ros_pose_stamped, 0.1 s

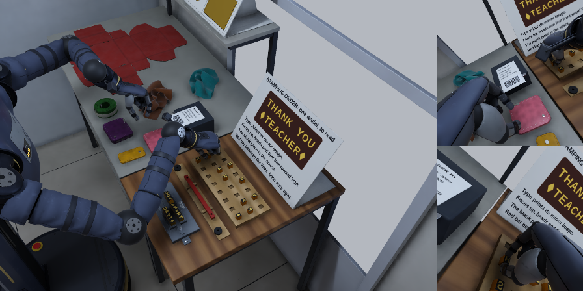R 665 -72 35, 13 2 -99, 98 13 13, 3, tips 15 33 125, 16 59 125, 6 43 74, -10 41 65, -21 40 59. L 483 92 142, 3 -24 -97, -99 -13 0, 11, tips 15 -28 124, 15 -65 125, 6 -44 74, -10 -40 66, -22 -39 59. Camera 346 -934 1061, 26 63 -73, 92 -38 0
right_pose: {position: {x: 0.6645, y: -0.0725, z: 0.0352}, orientation: {x: 0.657, y: 0.752, z: 0.047, w: 0.042}}
right_gripper: {position: 0.0031}
right_thumb: {thumb_x: 0.0150, thumb_y: 0.0329, thumb_z: 0.1248}
right_index: {index_x: 0.0157, index_y: 0.0589, index_z: 0.1254}
right_middle: {middle_x: 0.0058, middle_y: 0.0433, middle_z: 0.0737}
right_ring: {ring_x: -0.0098, ring_y: 0.0406, ring_z: 0.0654}
right_little: {little_x: -0.0211, little_y: 0.0396, little_z: 0.0589}
left_pose: {position: {x: 0.4831, y: 0.0922, z: 0.1424}, orientation: {x: 0.746, y: -0.655, z: 0.090, w: 0.079}}
left_gripper: {position: 0.0110}
left_thumb: {thumb_x: 0.0147, thumb_y: -0.0283, thumb_z: 0.1243}
left_index: {index_x: 0.0153, index_y: -0.0648, index_z: 0.1250}
left_middle: {middle_x: 0.0062, middle_y: -0.0437, middle_z: 0.0744}
left_ring: {ring_x: -0.0099, ring_y: -0.0403, ring_z: 0.0660}
left_little: {little_x: -0.0216, little_y: -0.0390, little_z: 0.0595}

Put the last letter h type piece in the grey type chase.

right_pose: {position: {x: 0.6646, y: -0.0718, z: 0.0357}, orientation: {x: 0.656, y: 0.752, z: 0.047, w: 0.042}}
right_gripper: {position: 0.0000}
right_thumb: {thumb_x: 0.0161, thumb_y: 0.0475, thumb_z: 0.1199}
right_index: {index_x: 0.0176, index_y: 0.0475, index_z: 0.1212}
right_middle: {middle_x: 0.0058, middle_y: 0.0431, middle_z: 0.0710}
right_ring: {ring_x: -0.0098, ring_y: 0.0406, ring_z: 0.0627}
right_little: {little_x: -0.0201, little_y: 0.0396, little_z: 0.0559}
left_pose: {position: {x: 0.4830, y: 0.0920, z: 0.1425}, orientation: {x: 0.746, y: -0.655, z: 0.091, w: 0.079}}
left_gripper: {position: 0.0112}
left_thumb: {thumb_x: 0.0148, thumb_y: -0.0281, thumb_z: 0.1243}
left_index: {index_x: 0.0151, index_y: -0.0653, index_z: 0.1251}
left_middle: {middle_x: 0.0061, middle_y: -0.0436, middle_z: 0.0744}
left_ring: {ring_x: -0.0099, ring_y: -0.0404, ring_z: 0.0660}
left_little: {little_x: -0.0214, little_y: -0.0390, little_z: 0.0595}
